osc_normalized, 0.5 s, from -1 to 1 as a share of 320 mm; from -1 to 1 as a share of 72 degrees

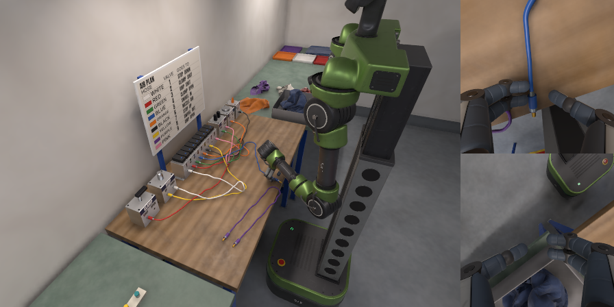R 154 -623 103, -14 10 -98, 57 82 0, 27, tips 0 -22 129, 12 21 131, -12 21 130. L 276 11 6, 0 -1 -100, -48 -88 1, 27, tips 0 25 129, 12 -19 130, -12 -20 130. Base. Camera 55 1011 969, 34 -71 -62, -91 -41 -3

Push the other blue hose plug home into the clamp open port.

[0.000, 0.000, 0.000, 0.000, 0.000, 0.000, 0.57, 0.000, 0.000, 0.000, 0.000, 0.000, 0.000, 0.000, 0.000, 0.000, 0.001, 0.003, -0.026, -0.004, 0.003, -0.001, 0.64, 0.000, -0.012, 0.002, 0.000, 0.000, 0.005, 0.000, 0.000, 0.000, 0.000, 0.000, 0.000]
